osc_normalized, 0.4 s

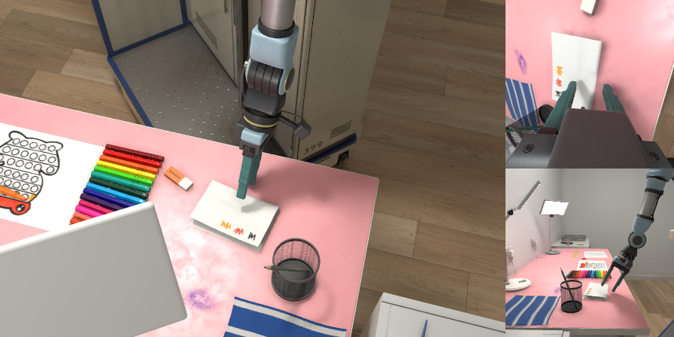R 667 -288 35, 28 -36 -89, -55 70 -46, 45. Camera 1175 -564 1039, -45 26 -85, 50 87 0

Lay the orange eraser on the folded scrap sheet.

[-0.038, -0.040, 0.107, 0.124, 0.070, -0.086, -0.12]
